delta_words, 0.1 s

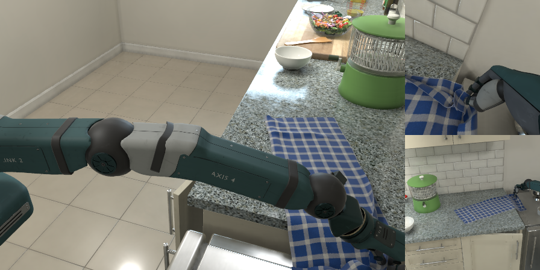R 361 597 468, 26 94 22, 87 -13 -47, 0, tips 16 39 124, 21 54 124, 4 54 124. Camera 1523, 0 55 84, 100 -1 0

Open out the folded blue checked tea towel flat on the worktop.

R right 0 tipaway 0 open 40t500478500i500523501m501521501
